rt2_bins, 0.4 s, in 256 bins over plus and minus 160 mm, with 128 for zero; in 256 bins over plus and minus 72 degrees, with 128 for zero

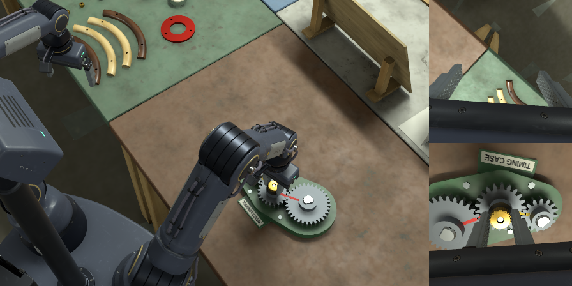R 454 -267 83, 0 0 -100, 15 99 0, 30. L 383 300 250, 0 0 -100, -26 97 0, 108. Camera -258 -590 1569, 43 30 -85, 53 -85 -4

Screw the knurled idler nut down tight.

0 128 128 128 128 128 128 194 128 128 128 128 128 128 5
